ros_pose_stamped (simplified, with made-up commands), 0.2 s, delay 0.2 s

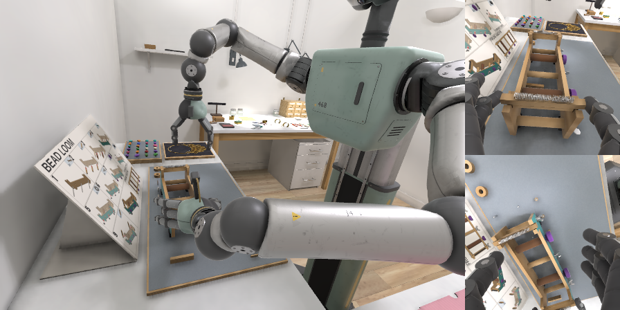R 508 -244 203, 0 0 -100, -91 41 0, 99, tips 0 -59 145, 23 58 147, 0 58 147, -23 58 147. L 582 -10 113, -6 -93 -37, -100 6 0, 100, tips 0 61 145, 23 -78 145, 0 -57 147, -23 -78 145. Camera 720 466 456, -43 -82 -37, -90 43 9
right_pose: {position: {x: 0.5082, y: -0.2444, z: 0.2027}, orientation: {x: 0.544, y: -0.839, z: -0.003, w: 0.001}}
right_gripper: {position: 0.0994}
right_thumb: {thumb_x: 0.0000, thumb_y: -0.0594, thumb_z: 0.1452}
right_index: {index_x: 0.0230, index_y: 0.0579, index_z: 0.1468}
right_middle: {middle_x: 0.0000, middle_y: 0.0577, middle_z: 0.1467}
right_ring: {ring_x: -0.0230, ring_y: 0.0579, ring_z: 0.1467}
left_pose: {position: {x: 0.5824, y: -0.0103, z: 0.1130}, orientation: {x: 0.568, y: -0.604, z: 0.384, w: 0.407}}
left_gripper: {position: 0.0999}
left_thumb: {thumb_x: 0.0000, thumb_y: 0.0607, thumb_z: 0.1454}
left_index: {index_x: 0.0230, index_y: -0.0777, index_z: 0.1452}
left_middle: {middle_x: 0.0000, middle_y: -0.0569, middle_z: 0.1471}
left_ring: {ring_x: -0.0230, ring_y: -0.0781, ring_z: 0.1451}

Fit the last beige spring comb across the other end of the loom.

right_pose: {position: {x: 0.5082, y: -0.2445, z: 0.2027}, orientation: {x: 0.544, y: -0.839, z: -0.003, w: 0.001}}
right_gripper: {position: 0.1004}
right_thumb: {thumb_x: 0.0000, thumb_y: -0.0593, thumb_z: 0.1450}
right_index: {index_x: 0.0230, index_y: 0.0582, index_z: 0.1467}
right_middle: {middle_x: 0.0000, middle_y: 0.0577, middle_z: 0.1465}
right_ring: {ring_x: -0.0230, ring_y: 0.0575, ring_z: 0.1466}
left_pose: {position: {x: 0.5824, y: -0.0102, z: 0.1105}, orientation: {x: 0.568, y: -0.604, z: 0.384, w: 0.407}}
left_gripper: {position: 0.0852}
left_thumb: {thumb_x: 0.0000, thumb_y: 0.0516, thumb_z: 0.1467}
left_index: {index_x: 0.0230, index_y: -0.0776, index_z: 0.1452}
left_middle: {middle_x: 0.0000, middle_y: -0.0430, middle_z: 0.1481}
left_ring: {ring_x: -0.0230, ring_y: -0.0777, ring_z: 0.1452}
